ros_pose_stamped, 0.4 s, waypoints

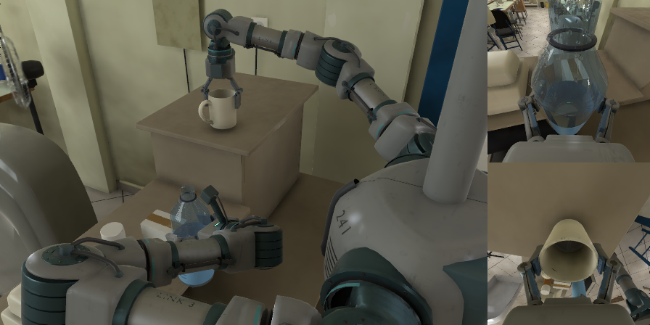R 585 -393 463, 0 0 -100, -96 -30 0, 78. L 432 -7 352, 92 -18 -35, -20 -98 -1, 76. Base. Camera 0 489 901, 43 -74 -51, -87 -50 -1
right_pose: {position: {x: 0.5850, y: -0.3932, z: 0.4628}, orientation: {x: 0.805, y: -0.593, z: -0.001, w: 0.000}}
right_gripper: {position: 0.0776}
left_pose: {position: {x: 0.4323, y: -0.0074, z: 0.3522}, orientation: {x: 0.816, y: -0.084, z: 0.569, w: 0.055}}
left_gripper: {position: 0.0761}
base: {forward: 0.0000, left: 0.0000, turn_left: 0.000}

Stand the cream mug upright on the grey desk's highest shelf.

right_pose: {position: {x: 0.5849, y: -0.3914, z: 0.4651}, orientation: {x: 0.805, y: -0.594, z: -0.001, w: 0.000}}
right_gripper: {position: 0.0680}
left_pose: {position: {x: 0.4319, y: -0.0072, z: 0.3528}, orientation: {x: 0.816, y: -0.083, z: 0.569, w: 0.055}}
left_gripper: {position: 0.0665}
